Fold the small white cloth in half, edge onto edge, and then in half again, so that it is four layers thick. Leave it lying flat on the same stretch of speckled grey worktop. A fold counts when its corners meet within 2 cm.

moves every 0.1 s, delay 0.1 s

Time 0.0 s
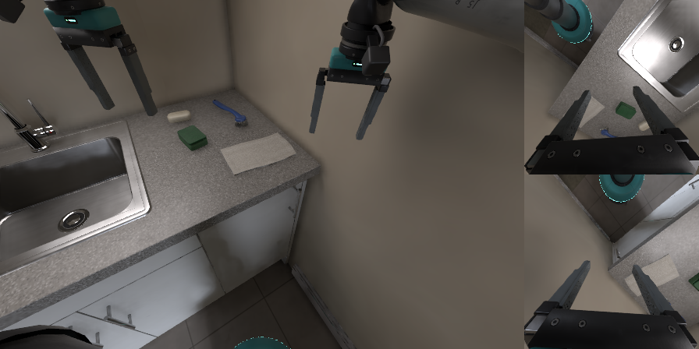C547 R536563337501600500403501524080e578512285 L439547338500600501403500524080e405488279

hold
L499500500
L496500500500498500500
L491499501501496499500
L485499501502493499500
L480499500502491498500
L475500500502489498500e488507487
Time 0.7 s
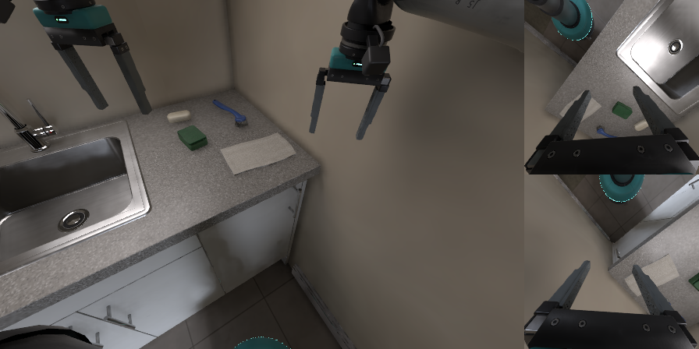C547 R536563337501600500403500524080e578512285 L436547338501600502402501519080e403489278

L471502499502486497500e487509486
L469505498501484496500e485514486
L468509497501483495500e483520485
L469513496501483494500e483523485
L472517495500483494500
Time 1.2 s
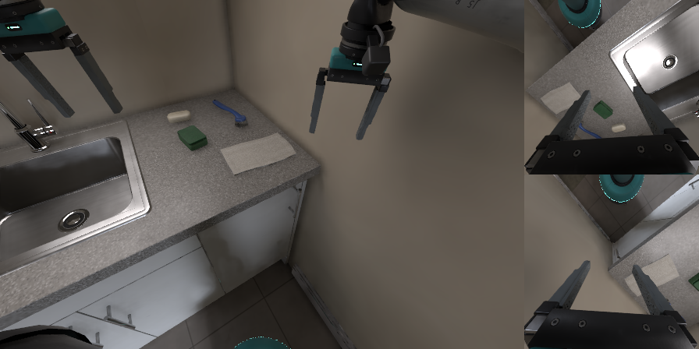C547 R536563337500600500403500524080e578512285 L421549337507600506401508493080e395496270

L477522496498483493500
L483526497497484492500
L489530499497486492500e491536498
L498532501496488492500e494538502
L506532504495489493500e498537508
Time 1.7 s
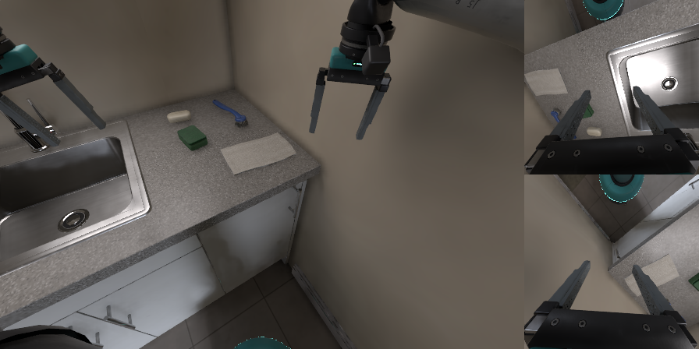C547 R536562337500600500403500524080e578512285 L410563336521597507411522461080e387517266

L514531507495491494500e501536512
L521530509495494494500e505534517
L526526512495496495500e509527520
L531521515496497497500e512523523
L533517516496499498500e515520525
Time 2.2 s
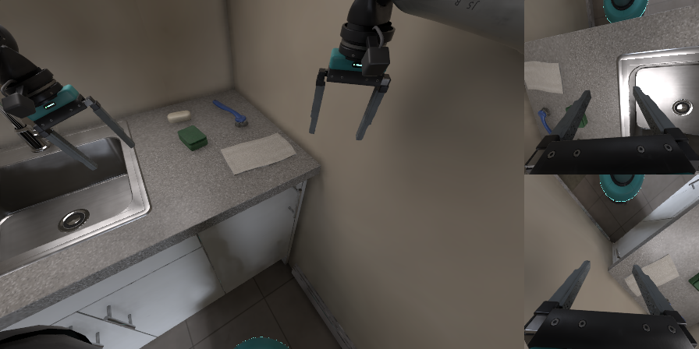C547 R536563337501600500403501524080e578512285 L418578340531595502419527449080e390531273

L533512515497500500500e516515525
L533508515498501501500e517509526
L532504515498502502500e518505525
L529501514499502503500e517502522
L525499512500501503500e515500519
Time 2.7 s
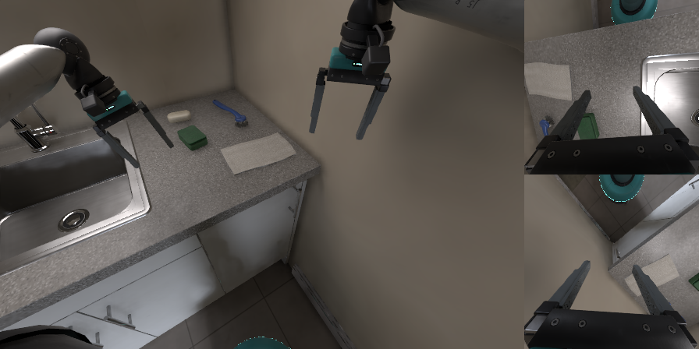C547 R536562337501600500403501524080e578512285 L436583348531595496419524447080e399539287

L522498510501501503500e513499516
L518497509501501503500e512498514
L514497507501502503500e510497511
L509498505e506496507
L505499502500500501500e503499503
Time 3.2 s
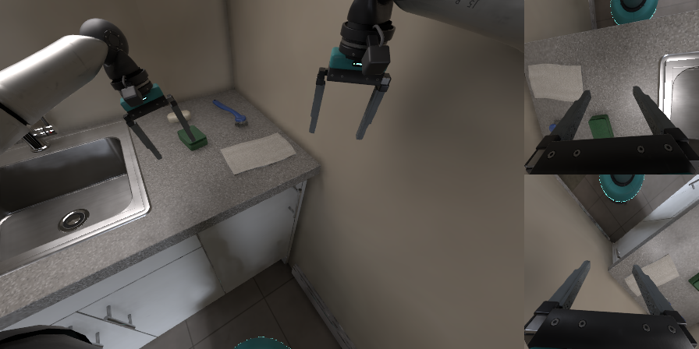C547 R536563337501600500403501524080e578512285 L447582354525597496416519450080e406538295

L502499501
hold
hold
hold
L509503505501501502460
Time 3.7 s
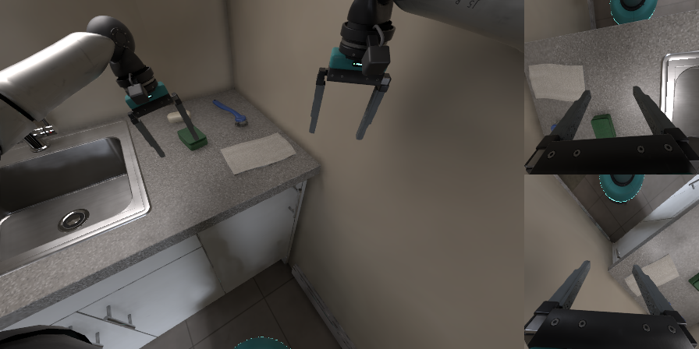C547 R536563337501600500403501524080e578512285 L448582354524597496416518450080e407538296

L520507510502501504460
L530510515503502505460
L535512517503502506463
L537514519503502507500
L537517519504502507500
